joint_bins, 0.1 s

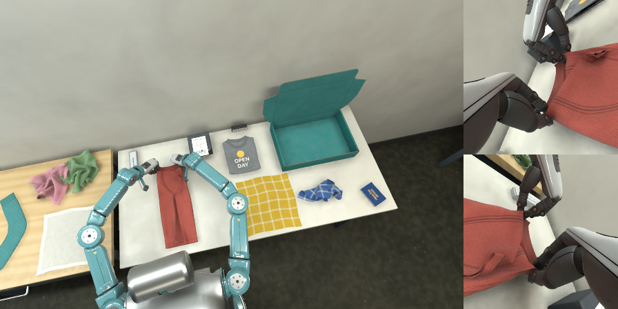R joints 116 17 -82 57 91 -57 -10, 766 -58 45, 12 3 -99, 67 73 10, 1, tips 14 34 125, 20 49 125, 3 51 127. L joints 129 19 -108 61 108 -44 -4, 766 72 47, 13 -1 -99, -73 67 -10, 0, tips 16 -38 125, 22 -51 126, 3 -48 125. Torso joints 69. Base. Camera 153 -278 1344, 43 -4 -90, -21 -98 -5

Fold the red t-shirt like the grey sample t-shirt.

131 136 127 145 119 133 139 0 128 128 128 128 128 128 128 128 128 138 133 120 143 120 137 141 0 128 128 128 128 128 128 128 128 128 129 128 128 128
